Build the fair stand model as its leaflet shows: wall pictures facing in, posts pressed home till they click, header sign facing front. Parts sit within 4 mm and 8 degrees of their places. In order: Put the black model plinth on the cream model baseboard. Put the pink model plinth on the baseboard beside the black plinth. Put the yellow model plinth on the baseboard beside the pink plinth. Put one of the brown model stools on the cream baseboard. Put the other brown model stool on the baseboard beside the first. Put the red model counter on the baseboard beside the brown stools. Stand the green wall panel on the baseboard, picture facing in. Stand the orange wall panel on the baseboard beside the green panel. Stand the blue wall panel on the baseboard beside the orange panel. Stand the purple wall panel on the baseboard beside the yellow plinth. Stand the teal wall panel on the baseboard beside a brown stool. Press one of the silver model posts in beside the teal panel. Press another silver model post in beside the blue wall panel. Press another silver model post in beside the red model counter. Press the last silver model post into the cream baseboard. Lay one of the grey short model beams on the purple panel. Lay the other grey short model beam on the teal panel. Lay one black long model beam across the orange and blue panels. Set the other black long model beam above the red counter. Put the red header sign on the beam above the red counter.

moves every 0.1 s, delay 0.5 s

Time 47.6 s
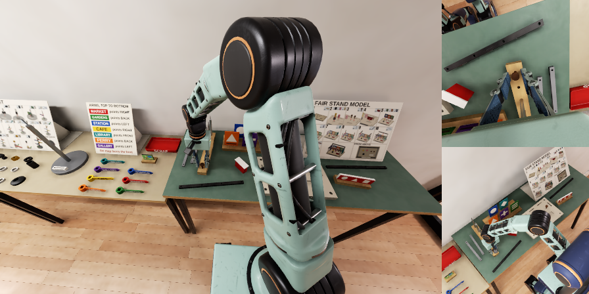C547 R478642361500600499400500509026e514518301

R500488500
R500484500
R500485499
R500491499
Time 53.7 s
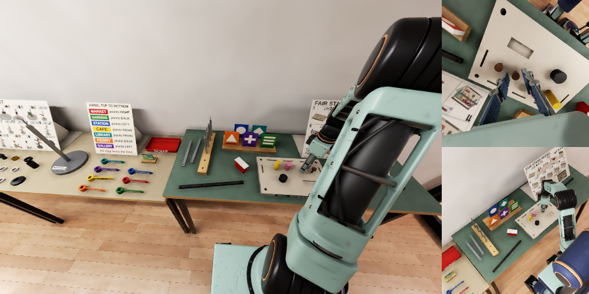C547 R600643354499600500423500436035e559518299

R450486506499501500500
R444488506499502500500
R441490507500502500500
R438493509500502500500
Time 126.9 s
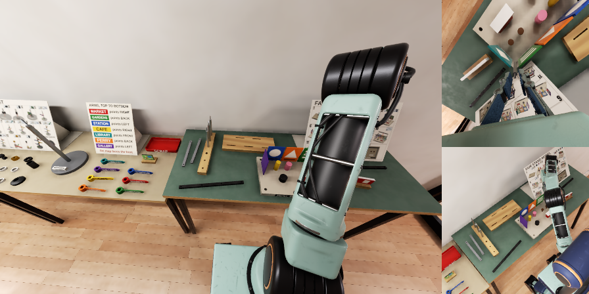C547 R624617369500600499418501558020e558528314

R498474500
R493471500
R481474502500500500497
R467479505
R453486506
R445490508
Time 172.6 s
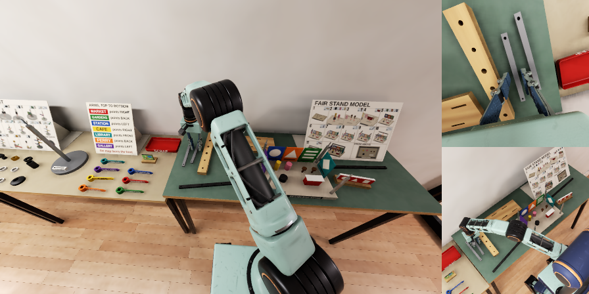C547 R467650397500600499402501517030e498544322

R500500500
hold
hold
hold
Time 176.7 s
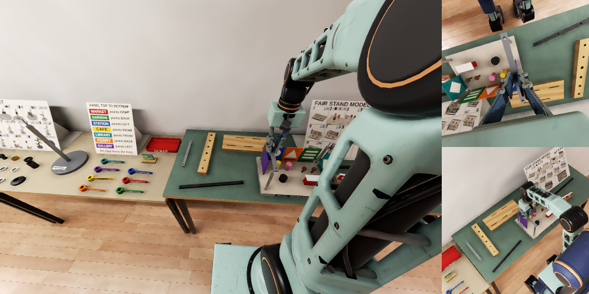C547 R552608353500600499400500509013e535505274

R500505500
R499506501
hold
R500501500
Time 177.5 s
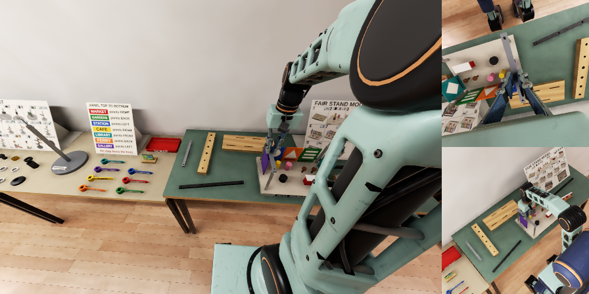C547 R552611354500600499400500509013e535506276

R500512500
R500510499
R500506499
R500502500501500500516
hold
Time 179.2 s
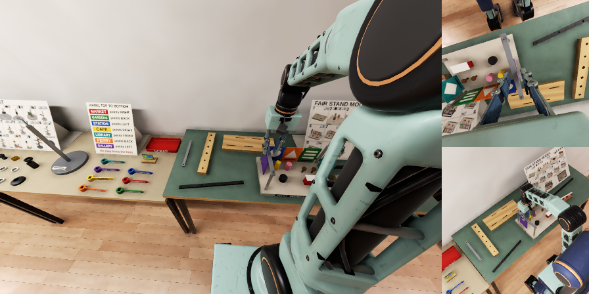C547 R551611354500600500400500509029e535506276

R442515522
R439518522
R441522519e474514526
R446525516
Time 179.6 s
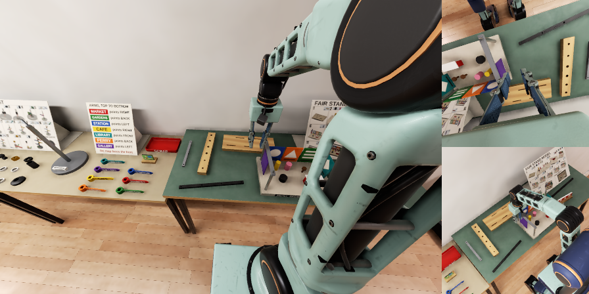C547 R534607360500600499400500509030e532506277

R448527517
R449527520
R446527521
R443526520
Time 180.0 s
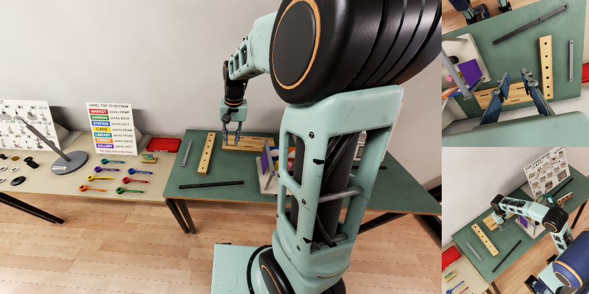C547 R509614370501600499400501509030e524510289

R444526520
R449527520
R456528518
R466526515
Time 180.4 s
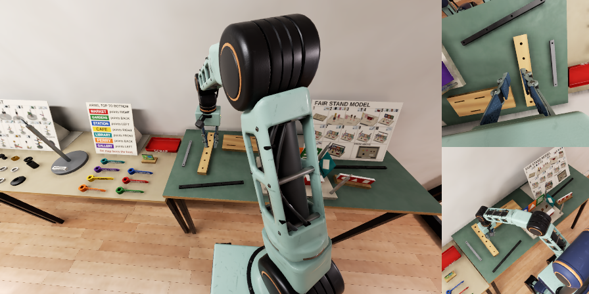C547 R486626378501600499400501509030e512519301

R478522511
R489517507
R497509504
hold
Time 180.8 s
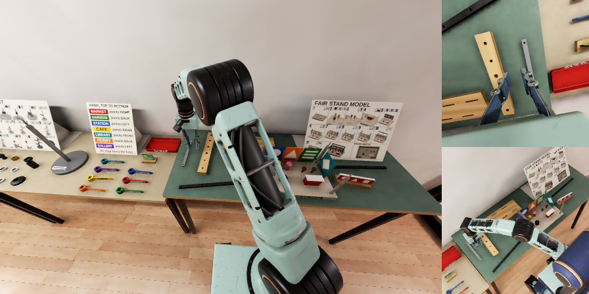C547 R463637387501600498400501509030e499533313

hold
hold
R500506500
R500512500
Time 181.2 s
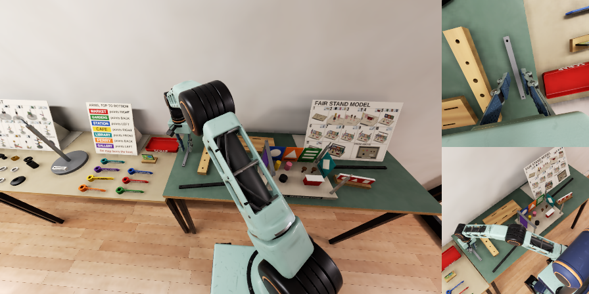C547 R455646391501600499400501509030e493544319

R500513500
R500509500
R500504500
hold
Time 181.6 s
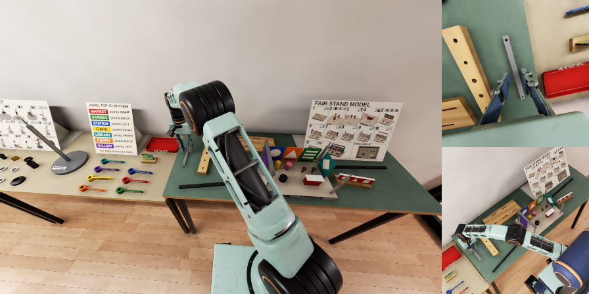C547 R455646391500600499400500509030e493544319

hold
R500500500500500500470
hold
hold
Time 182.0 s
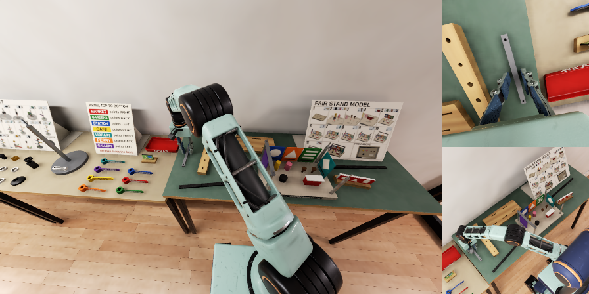C547 R455651391500600499400500509030e492546320

hold
hold
hold
R500496501
R500490501
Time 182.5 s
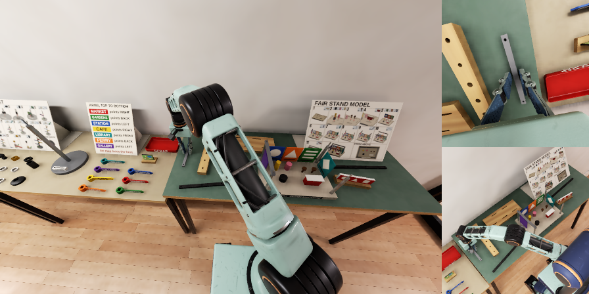C547 R455651391500600499400500509016e492546320

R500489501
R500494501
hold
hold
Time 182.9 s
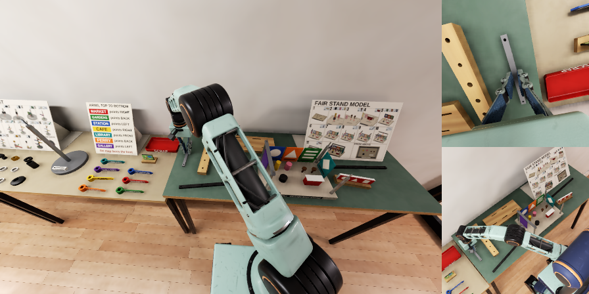C547 R455651391500600499400500509013e492546320

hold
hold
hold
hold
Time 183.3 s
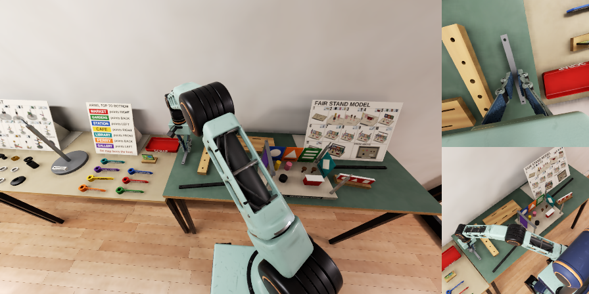C547 R455648392500600499400500509014e493545320

hold
R504493499
R510484498
R521477495
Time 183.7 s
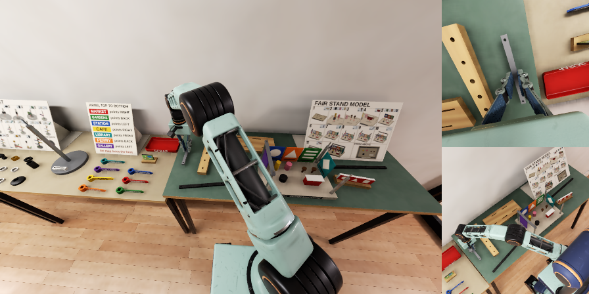C547 R455648392500600499400500509013e493545320

R531475492
R542472488
R550469485
R553468485
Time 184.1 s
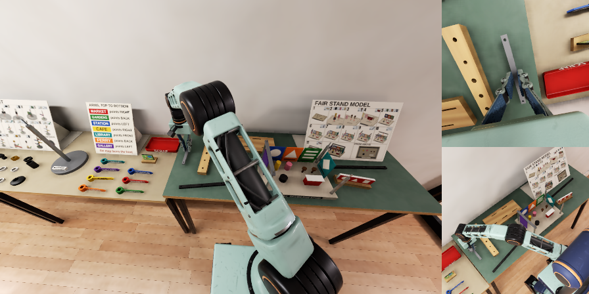C547 R456646391500600499400500509013e493544319

R553470486
R556473486
R560475485
R561477485
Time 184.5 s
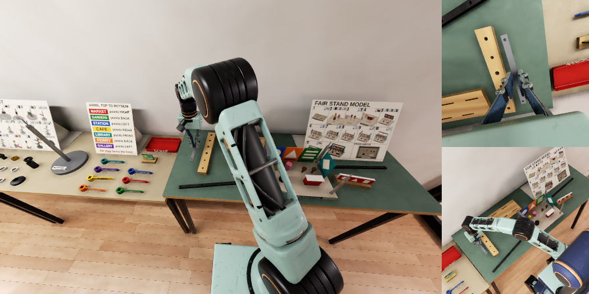C547 R471635387500600500400500509013e501532313

R560478485
R561481486
R560484488
R559486488
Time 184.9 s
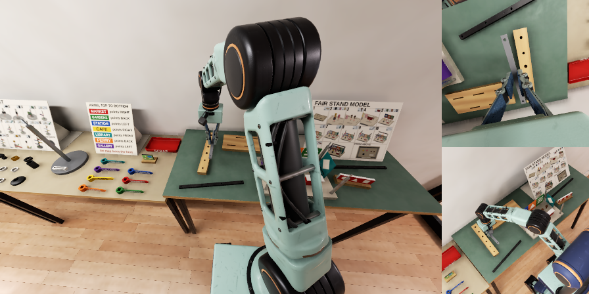C547 R494622380500600500400500509013e514519303

R559486487
R557486486
R558486485
R558487484
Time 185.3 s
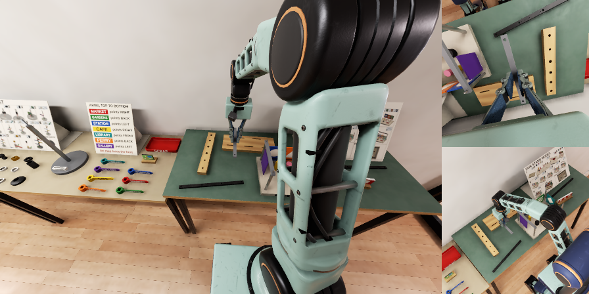C547 R523613373499600500400499509013e527511291

R558489485
R558491485
R559493485
R560494484
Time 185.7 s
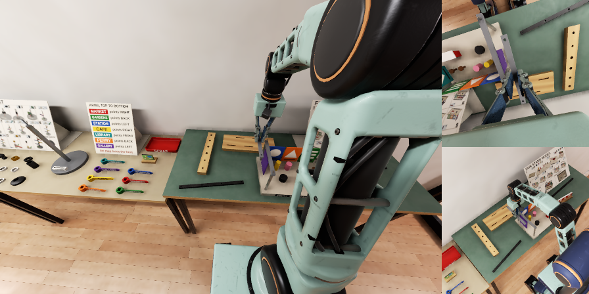C547 R546607367500600500400500509013e533509286

R561496483
R562498484e512505512
R560500485
R556504486
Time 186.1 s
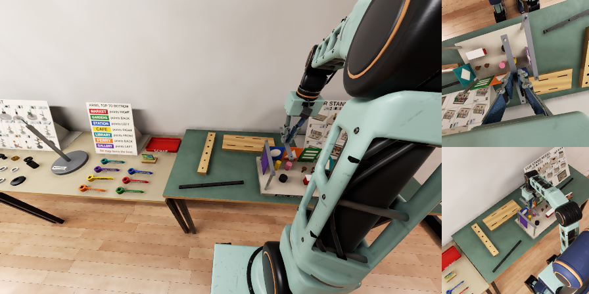C547 R571602360500600500400500509013e538508282

R553508486
R544512488
R532514492
R518515496
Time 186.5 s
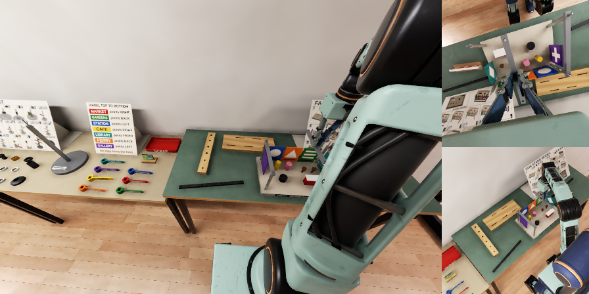C547 R597601353499600499400499509013e544509285

R507515499
R500510500
hold
hold
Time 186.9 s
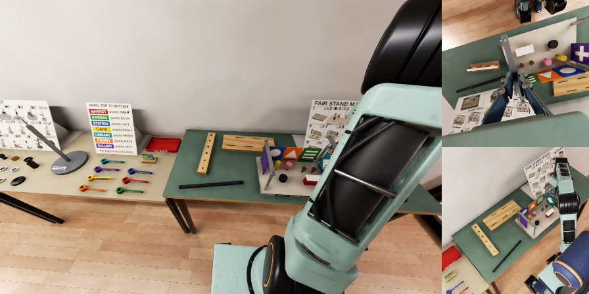C547 R618605347499600499400499509013e552513292

R501500502
R501499503
R502500502
R501502501
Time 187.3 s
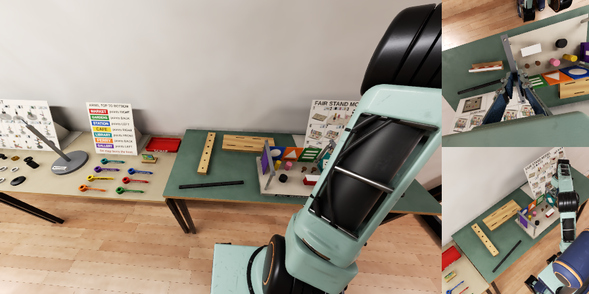C547 R621610346500600499400500509013e555515295

R500505500
R500506499
hold
R500501500500500500500
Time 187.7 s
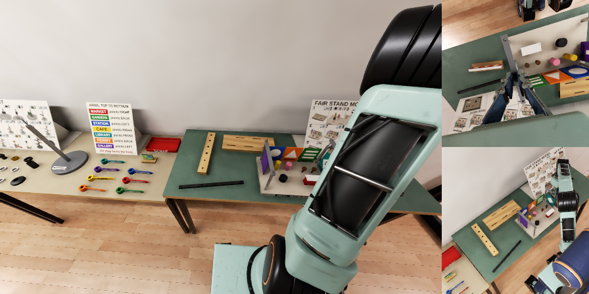C547 R622610347500600499400500509013e555515295

hold
hold
R500505500
R500510500
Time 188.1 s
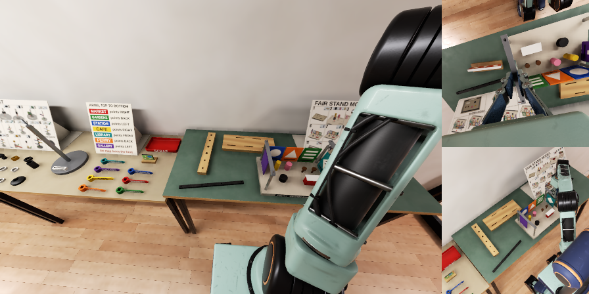C547 R622611347500600500400500509013e556515295

R500512500
R500510499
R500506499
R500502499500500500516
hold
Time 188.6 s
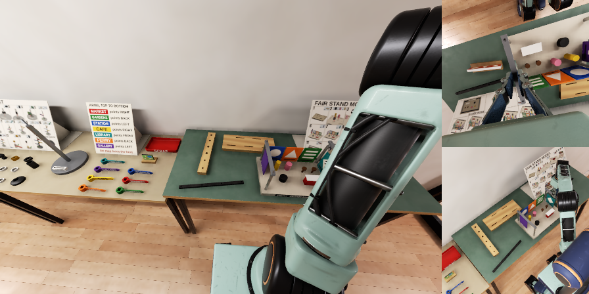C547 R622613347500600500400500509013e556515296

hold
hold
hold
hold
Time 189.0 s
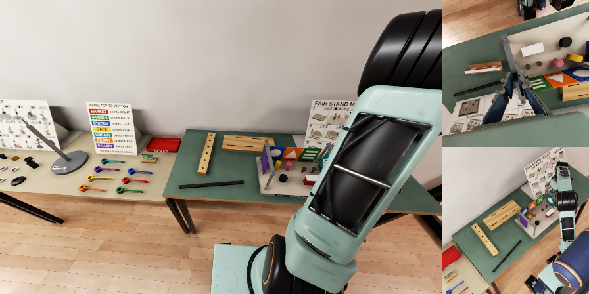C547 R622616347500600500400500509013e556516297

R500491501
R502482502500501500500
R509477504501506500504
R518478507501511500500
R532485511501518500500
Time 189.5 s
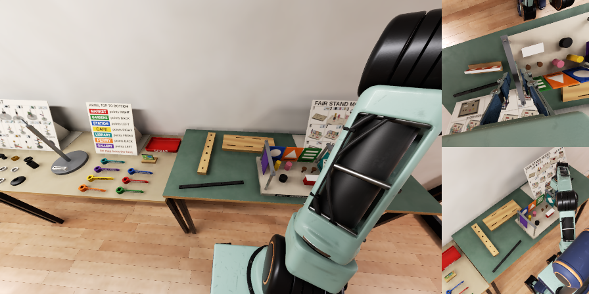C547 R622616347500600499400500509029e556516297

R542494515502524499497
R547505517503530499500
R546513517503534498500
R544523515503535498500
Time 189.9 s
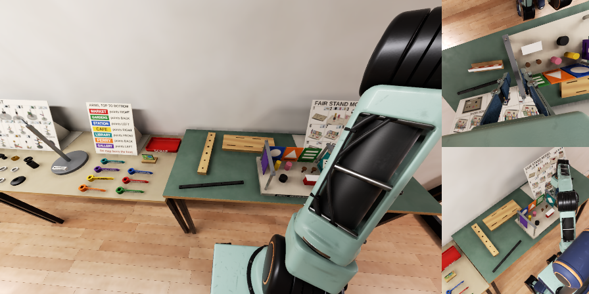C547 R623610348500600500401500513029e556516296

R540529512503535497500
R538535510503536496500
R534537509503535496500e515532520
R533541508502534496500
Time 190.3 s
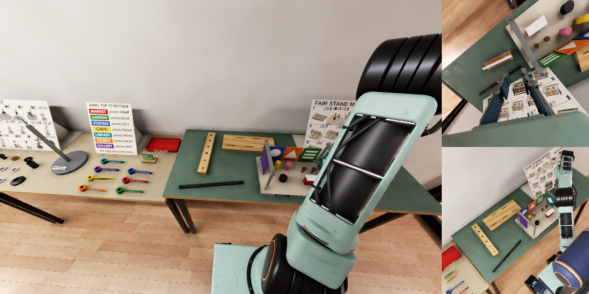C547 R640606353501600502411500546030e566524304

R532545508502533496500
R526545506501528496500
R518540505501521497500
R510531504501513497500
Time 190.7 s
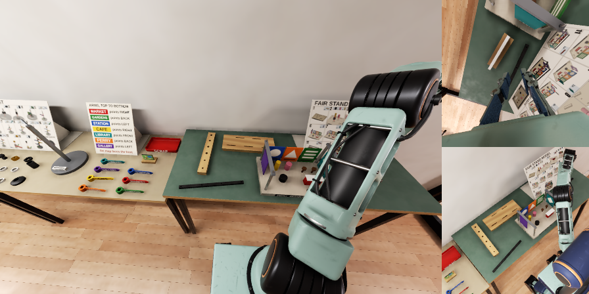C547 R658618358506600503446500584030e576538313

R505521501500508498500
R502510501
hold
R500501500
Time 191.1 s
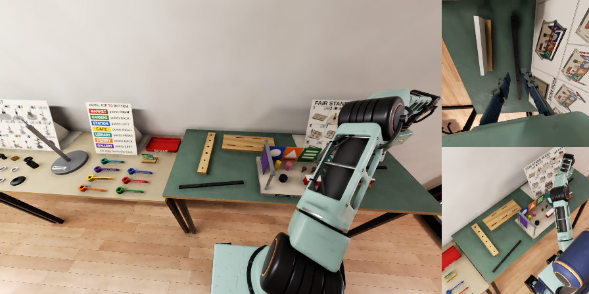C547 R670636361512599501491501600030e584554320

hold
R500501500
R500506501
R500512501
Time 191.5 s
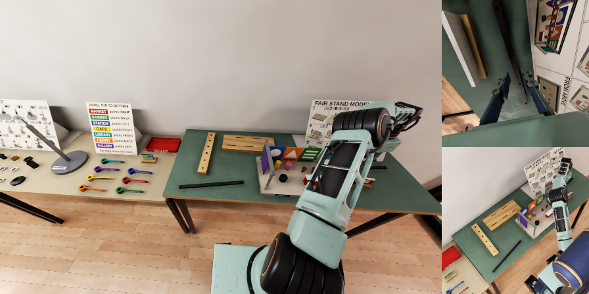C547 R673645362514599499505501600030e586561323

R501513501
R501510501
hold
R500502500
